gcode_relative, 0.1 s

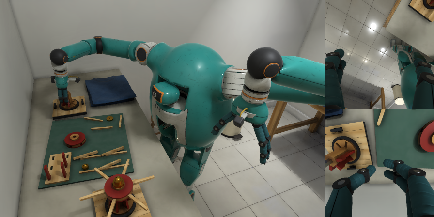R 356 -493 163, 1 -16 -99, 54 83 -13, 14, tips 0 -16 145, 12 15 147, -12 15 146. L 271 368 367, 0 0 -100, 0 -100 0, 126, tips 0 75 145, 12 -74 147, -12 -74 147. Base. Camera 769 502 792, -63 -53 -57, -66 75 4

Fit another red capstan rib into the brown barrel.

T1 G91 G1 X12.7 Y19.7 Z0.1 A1.9 B0.5 C9.8 S14.0
